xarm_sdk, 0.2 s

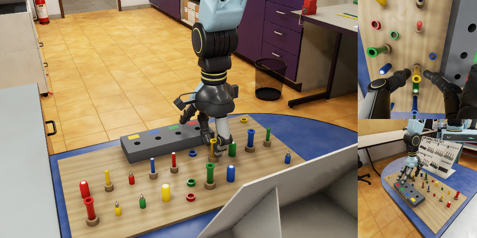R 566 -319 62, 0 0 -100, 79 -62 0, 29, tips 0 -28 176, 30 125 157, 0 25 178, -30 125 157. Camera 254 378 566, 44 -75 -49, -87 -49 -3
arm.set_servo_cartesian([566.4, -319.2, 62.2, -180.0, 0.1, 51.9])
arm.set_gripper_position(163)
arm.move_thumb(0.0, -27.6, 176.1)
arm.move_index(30.3, 124.9, 156.8)
arm.move_middle(0.0, 25.0, 177.8)
arm.move_ring(-30.3, 124.6, 157.2)

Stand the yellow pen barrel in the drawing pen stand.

arm.set_servo_cartesian([565.0, -319.9, 62.0, -180.0, 0.1, 51.9])
arm.set_gripper_position(127)
arm.move_thumb(0.0, -24.0, 175.6)
arm.move_index(30.3, 125.1, 156.7)
arm.move_middle(0.0, 21.5, 177.3)
arm.move_ring(-30.3, 124.2, 156.9)
